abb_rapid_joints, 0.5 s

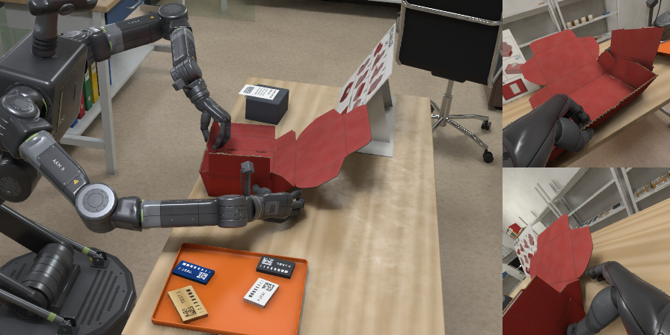R joints 75 34 -50 51 119 -51 15, 721 -175 51, -7 94 -34, 99 3 -11, 96, tips 16 -8 122, 21 103 125, 4 105 126, -12 105 122, -28 102 103. L joints 112 42 -103 118 57 -51 87, 520 40 44, -1 -36 -93, -98 18 -5, 0, tips 15 -39 123, 20 -52 124, 3 -52 123, -12 -50 120, -27 -52 110. Torso joints 155. Base. Camera 786 -1612 1017, -8 84 -53, 99 12 4
T_ROB_R: MoveAbsJ [75.3,33.9,-50.1,51.1,119.1,-51.1,14.9], vmax, fine, tool0;
T_ROB_R: g_MoveTo 96.0;
T_ROB_R: Set_thumb [16.1,-8.2,122.4];
T_ROB_R: Set_index [21.3,102.9,125.2];
T_ROB_R: Set_middle [3.8,104.7,125.7];
T_ROB_R: Set_ring [-12.4,105.3,121.5];
T_ROB_R: Set_little [-28.0,102.4,103.4];
T_ROB_L: MoveAbsJ [111.5,41.6,-102.5,117.6,57.2,-50.8,87.1], vmax, fine, tool0;
T_ROB_L: g_MoveTo 0.0;
T_ROB_L: Set_thumb [15.0,-39.0,122.9];
T_ROB_L: Set_index [20.3,-52.3,124.4];
T_ROB_L: Set_middle [3.2,-51.7,123.5];
T_ROB_L: Set_ring [-11.8,-49.7,120.1];
T_ROB_L: Set_little [-27.1,-52.1,109.6];
Set_torso [154.9];
Set_base [0.0,0.0,0.0];

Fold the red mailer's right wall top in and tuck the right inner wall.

T_ROB_R: MoveAbsJ [71.2,38.6,-46.5,63.2,123.3,-49.6,4.9], vmax, fine, tool0;
T_ROB_R: Set_thumb [17.9,-7.0,122.7];
T_ROB_R: Set_index [21.0,105.0,124.2];
T_ROB_R: Set_middle [3.8,104.9,125.7];
T_ROB_R: Set_ring [-12.3,105.5,122.0];
T_ROB_R: Set_little [-28.3,103.6,102.3];
T_ROB_L: MoveAbsJ [113.3,37.6,-103.1,105.8,81.3,-51.5,72.1], vmax, fine, tool0;
T_ROB_L: Set_thumb [17.5,-70.1,106.8];
T_ROB_L: Set_index [19.4,-31.9,114.1];
T_ROB_L: Set_middle [4.8,-41.6,117.8];
T_ROB_L: Set_ring [-11.7,-48.9,119.8];
T_ROB_L: Set_little [-27.0,-52.0,109.6];
